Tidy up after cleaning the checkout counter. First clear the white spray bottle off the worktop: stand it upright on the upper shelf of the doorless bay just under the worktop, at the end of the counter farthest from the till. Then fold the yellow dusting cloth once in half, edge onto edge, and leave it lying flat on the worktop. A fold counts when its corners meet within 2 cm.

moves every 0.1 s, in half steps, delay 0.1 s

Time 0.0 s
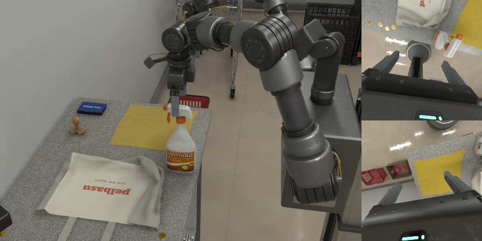C535 R510711637500600500483500401110e572636644 L496688526500600500517500599110e548614473

hold
R500496500 L500496500
R500488500e500488500 L500488500e500488500
R500476500e500476500 L500478500e500476500
R499464498e500464500 L502466499e499462498
R502456499e500456500 L502456499e500456500
R502444499e501448497 L502444499e503452501
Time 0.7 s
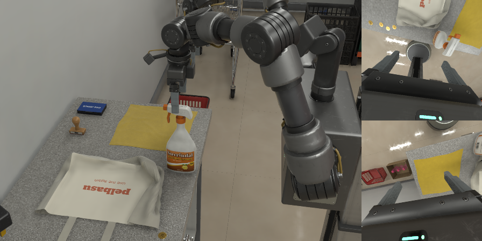C535 R509707637500600500483500401110e572632644 L496685526500600500517500599110e548610473

R502442499e502448495 L500440500e504450500
R500446500e500450496 L500446500e503452501
R500452500e499454498 L499452498e500454500
R500452500e500454500 L499454498e500454500
R499456498e500456500 L500456500e500454500
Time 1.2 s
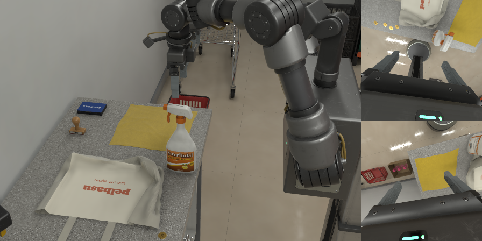C535 R510695637500600500483500401110e572620643 L497672526500600500517500599110e549598473

R500454500e500454500 L500454500e500454500
R500456500e498454501 L500456500e500454500
R500452500e500454500 L500452500e500452500
R500452500e500454500 L500452500e500454500
R500454500e500454500 L500454500e499454498
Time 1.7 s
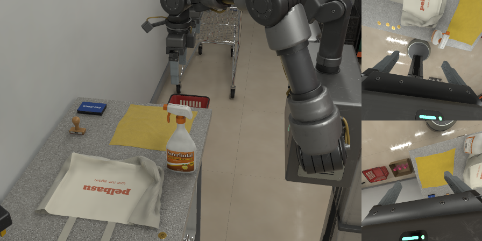C535 R509684637500600500483500401110e572609643 L496661526500600500517500599110e549587473

R500456500e500454500 L500456500e499454498
R501454497e500454500 L502454499e500454500
R502452499e500454500 L500452500e500454500
R502454499e500454500 L500454500e500454500
R500454500e500454500 L500456500e500454500
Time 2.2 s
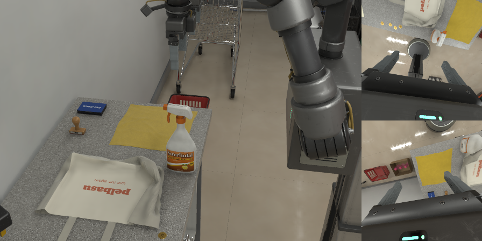C535 R509672637500600500483500401110e572598643 L496649526500600500517500599110e549576473

R500454500e498454501 L502456499e500454500
R500456500e499456503 L501456497e499454498
R500466500e498460505 L499464498e496454497
R499476498e498468505 L500474500e496464500
R499488498
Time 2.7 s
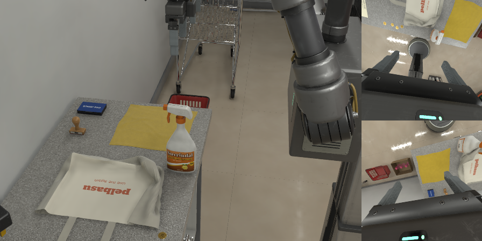C535 R510662637500600500483500401110e572587644 L496639526500600500517500599110e549565473

R500496500
hold
R500498500
hold
hold
R501510502499496503500
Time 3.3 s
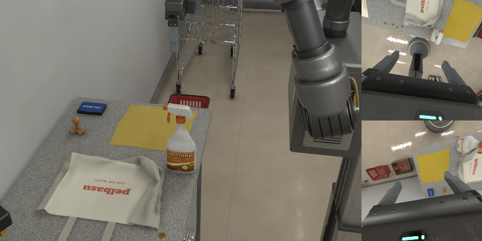C535 R509661637500600500483500401110e572585644 L496638526500600500517500599110e548563473

R500526509498492505500
R500554518499486512500
R499578527497480517500
R502600532497472521500
R502610537496468524500
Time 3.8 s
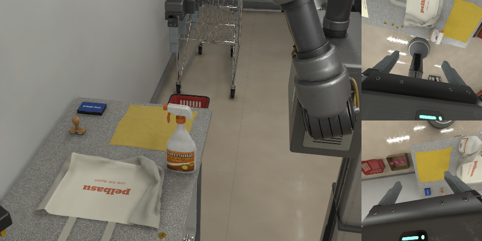C535 R509672641492600498494498400110e575591651 L496638526500600500517500599110e548563473

R502616537497468526500
R502618537495468527500
R501616535495468527500
R501616535495468527500
R501616535497466526500
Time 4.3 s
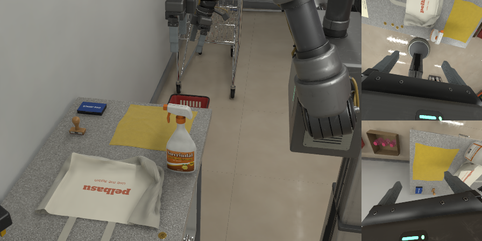C535 R510700649473596490521496402110e585613668 L497638526500600500517500599110e548563473

R504614531497468526500
R508604516496472529500
R515590495492478530500
R523570460490484534500
R534552431486492536500
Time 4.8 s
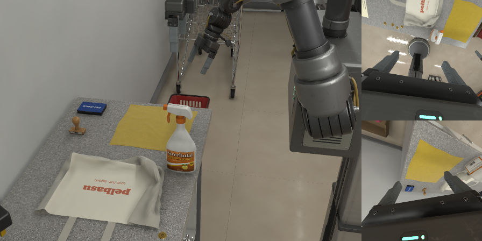C535 R511725653456587478544499410110e596635676 L496638526500600500517500599110e548563473

R541536405482498537500
R546528392482500537500
R547524385481502540500
R545522385481502540500e566570484
R547524389480502538500e570586475
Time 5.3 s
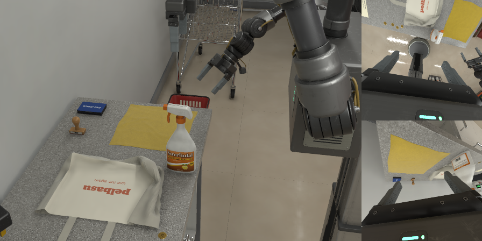C535 R521734630433566467545501411110e617657676 L497638526500600500517500599110e548563473

R549522388480502538500e592626452
R548522386479502539500
R550522386480502538500
R546520387481502535500
R537520387484506532500
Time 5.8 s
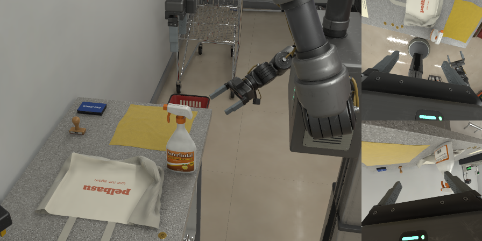C535 R533739603416537460543501410110e639687662 L497638526500600500517500599110e548563473

R515522391489512523500
R491524393493520512500
R466524396496526502500
R451522397501532493500
R440520398502536486500
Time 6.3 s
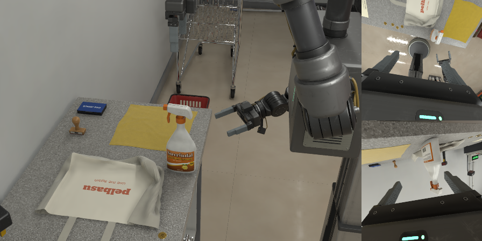C535 R532745578407523472529500404110e653716629 L497638526500600500517500599110e548563473

R441520400503536483500
R445520407502532486500
R452518419503528488500
R465512441502522490500
R477508462501514493500
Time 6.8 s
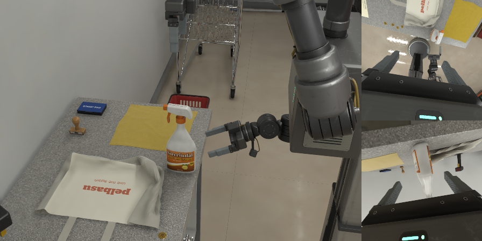C535 R519749556406533498503500400110e647734576 L496638525500600500517500599110e548563473

R490504483500508496500
hold
hold
hold
hold
R489506501500502504500
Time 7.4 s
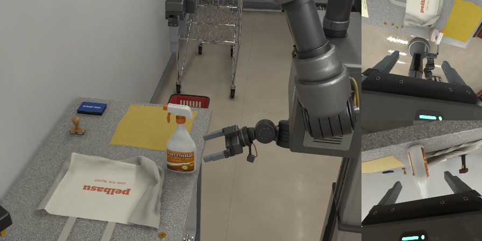C535 R517750552407536502498500400110e643734562 L497638526500600500517500599110e548563473

R475512503501506506500
R452520507501510511500
R435522509500512513492e439524502
R427522510500512513500e428526508
R431518509500508509484
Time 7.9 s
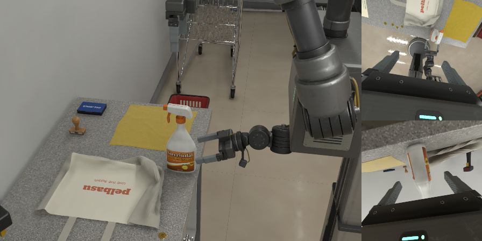C535 R509753553405530508492500400110e637736561 L497638526500600500517500599110e548563473

R439512507502504504500
R448508507500502500497e443516511
R461504506500500500500
R473502504
hold
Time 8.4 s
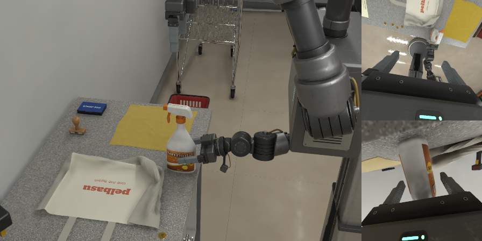C535 R495756555404526512488500401091e622741564 L497638526500600500517500599110e548563473

R496500500
hold
R500500500500500500460
R500500500500500500460
R500500500500500500460
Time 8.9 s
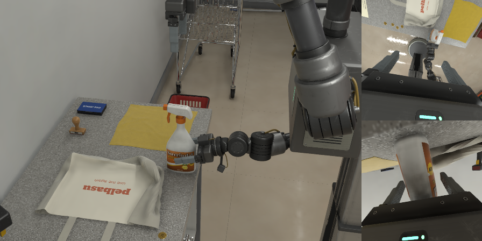C535 R493756555404526511488500401090e620741564 L497638526500600500517500599110e548563473

R500500500500500500460
R500500500500500500460
R500500500500500500460
R500500500500500500490
R500500500500500500490
R502496499500500500490
R502490499
R512482503
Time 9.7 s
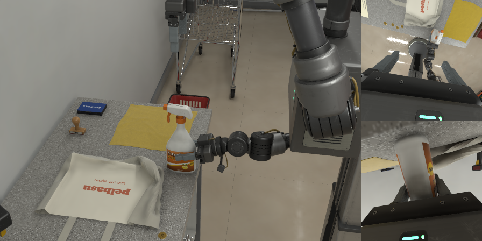C535 R493756555404526511488500401056e620741564 L497638526500600500517500599110e548563473

R527470509
R550468521501498502500
R573472532
R594482544501496502500
R606488549
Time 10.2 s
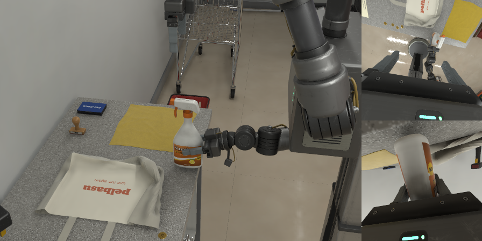C535 R501752559404526510489500401056e629740567 L496638526500600500517500599110e548563473

R609492552501496502500
R609496552
R598506548501496502500
R583524540
R558552528500500500500
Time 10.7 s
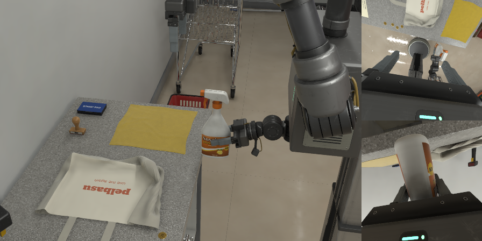C535 R526751570404526508492500400056e653731583 L496638526500600500517500599110e548563473

R533582518
R514606507500504500500
R504616503500504500500
R501620497500504500500
R502620499500504500500
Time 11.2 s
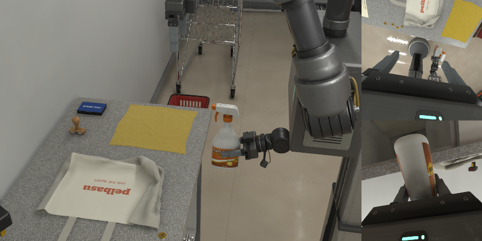C535 R534771574404525509491500400056e656729588 L496638526500600500517500599110e548563473

R504618498499504498500
R502608499501504497500
R500588500501504497500
R499562498
R500534500
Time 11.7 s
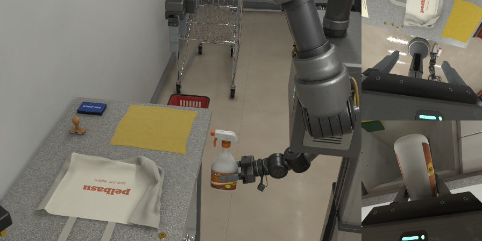C535 R534798574404526512488500401056e644735581 L496638526500600500517500599110e548563473

R502512499
hold
hold
hold
hold
